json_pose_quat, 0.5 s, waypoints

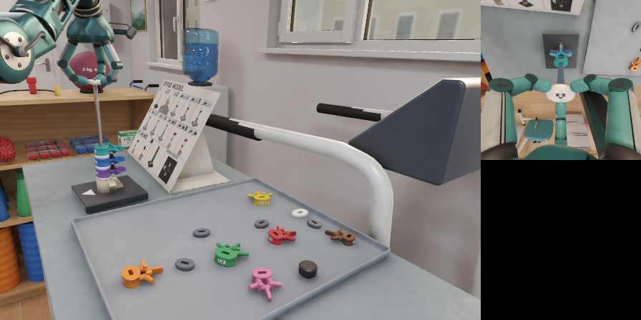R 447 391 1145, 0 0 -100, -46 -89 -1, 34, tips 0 -26 136, 22 13 136, -22 13 136. Base. Camera 272 -439 1231, 55 77 -31, 82 -57 4
{"arm": {"position": [0.447, 0.391, 1.145], "rotation": [0.002, -0.971, 0.239, -0.001], "gripper": 0.034, "thumb": [0.000, -0.026, 0.136], "index": [0.022, 0.013, 0.136], "middle": [-0.022, 0.013, 0.136]}, "base": [0.000, 0.000, 0.000]}

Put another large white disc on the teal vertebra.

{"arm": {"position": [0.447, 0.391, 1.136], "gripper": 0.032, "thumb": [0.000, -0.025, 0.135], "index": [0.021, 0.011, 0.135], "middle": [-0.021, 0.011, 0.135]}, "base": [0.000, 0.000, 0.001]}
